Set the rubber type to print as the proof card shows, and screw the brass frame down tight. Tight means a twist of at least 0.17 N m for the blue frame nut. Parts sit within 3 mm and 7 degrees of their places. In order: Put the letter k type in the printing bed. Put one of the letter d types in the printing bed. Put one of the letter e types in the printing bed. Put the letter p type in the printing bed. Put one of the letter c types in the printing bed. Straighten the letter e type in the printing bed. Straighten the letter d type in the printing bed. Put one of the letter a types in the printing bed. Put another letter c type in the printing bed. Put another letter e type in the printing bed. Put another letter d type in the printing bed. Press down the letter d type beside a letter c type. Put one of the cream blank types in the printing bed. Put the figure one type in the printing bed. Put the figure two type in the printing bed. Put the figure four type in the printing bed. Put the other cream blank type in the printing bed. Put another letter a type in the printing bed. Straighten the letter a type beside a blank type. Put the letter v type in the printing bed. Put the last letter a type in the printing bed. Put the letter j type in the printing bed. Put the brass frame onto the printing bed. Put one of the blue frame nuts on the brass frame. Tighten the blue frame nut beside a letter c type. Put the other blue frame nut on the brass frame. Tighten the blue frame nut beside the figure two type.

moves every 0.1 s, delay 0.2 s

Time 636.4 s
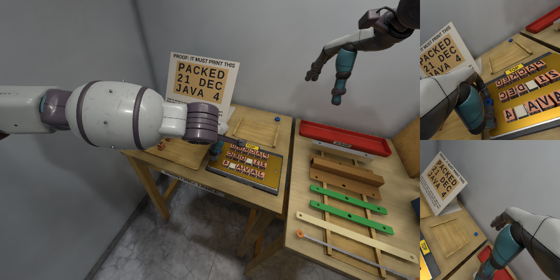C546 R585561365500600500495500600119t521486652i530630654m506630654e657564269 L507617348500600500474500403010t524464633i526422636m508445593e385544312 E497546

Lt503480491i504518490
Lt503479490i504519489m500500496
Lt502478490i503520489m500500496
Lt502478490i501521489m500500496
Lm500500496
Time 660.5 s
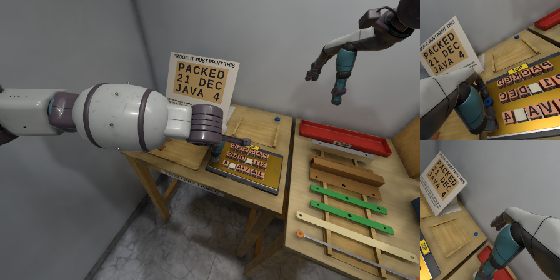C546 R585561365500600500495500600119t521486652i530630654m506630654e657564269 L506617348500600499484499401017t525468634i526415635m509446593e387546313 E497546

Lt500493499i501508500
Lt500490500i501505500
Lt500500501i501505500
Lt500502499i500502499
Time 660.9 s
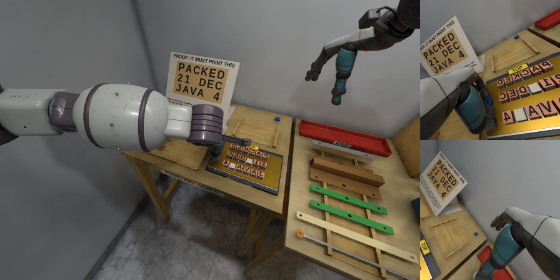C546 R585561365500600500495500600119t521486652i530630654m506630654e657564269 L506617348500600499484499401010t524464633i526422635m509446593e387546313 E497546

Lt501496496i501508496m500500497
Lt501489495i502512494m500501496
Lt501493497i501507497m500500496
Lt501494498i501506498m500500496
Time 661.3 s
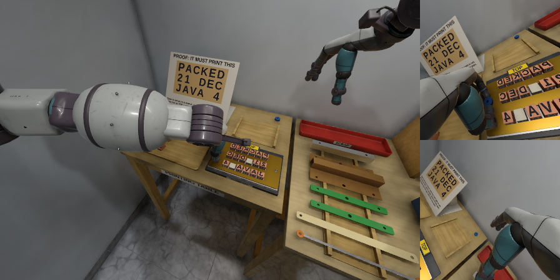C546 R585561365500600500495500600119t521486652i530630654m506630654e657564268 L506618348500600499484499401009t524464632i527424634m509446591e387546313 E497546

Lm500500496
Lm500500496
Lm500500496
hold
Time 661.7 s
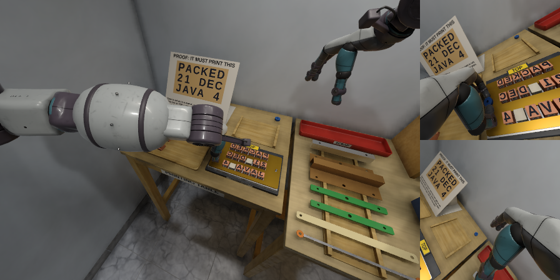C546 R585561365500600500495500600119t521486652i530630654m506630654e657564269 L506618348500600499484499401008t524463633i527424635m509446586e387546313 E497546

Lm500500496
hold
hold
Lm500499498
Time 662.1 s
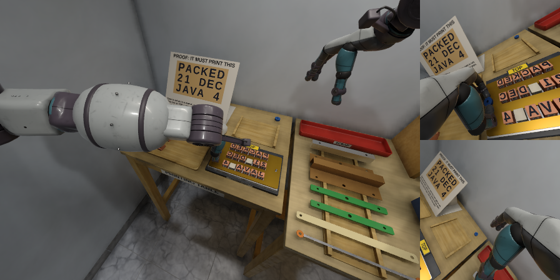C546 R585561365500600500495500600119t521486652i530630654m506630654e657564269 L506618348500600499484499401008t524463633i527424635m509446581e387546313 E497546

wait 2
L500500500500502500500
L500500500500505500500
L500500500500507500500
L500500500500507500500
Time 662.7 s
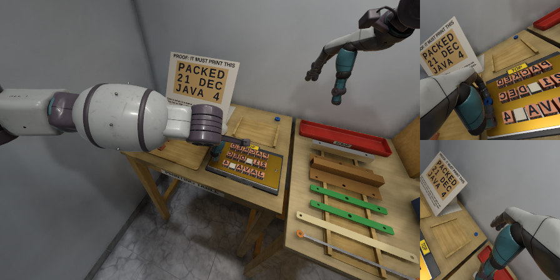C546 R585561365500600500495500600119t521486652i530630654m506630654e657564269 L506618348500600499482499402009t524463633i527424635m509445578e387546313 E497546

L500500500500507500500
L500500500500507500500e495495498
L500499500500507500500
L500499500500507500500t500492498i502508497
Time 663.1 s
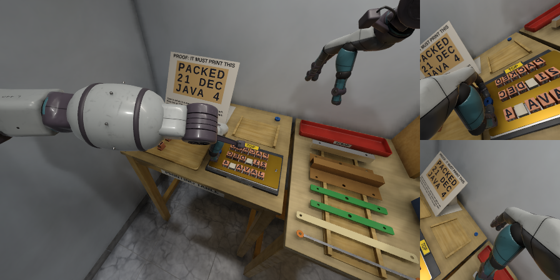C546 R585560365500600500495500600119t521486652i530630654m506630654e657564269 L506618348499600499472499404009t525463633i526424635m509445578e385546311 E497546

L501499500500506499500t500493498i501508497
L500499500500506499500t500492498i501509497
L500499500500507500500t500491497i502510496
L501500500500507500500t500489496i502512495
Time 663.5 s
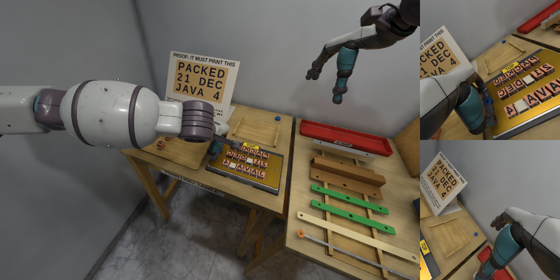C546 R585560365500600500495500600119t521486652i530630654m506630654e657564269 L507617348499600500463499407006t525461632i527426635m509445578e383544310 E497546

L500500500500507500500t500488494i502513493
L500500500499507499500t500486494i502514493
L500501500499507500500t500487494i503514493
L500500500500507500500e497495498
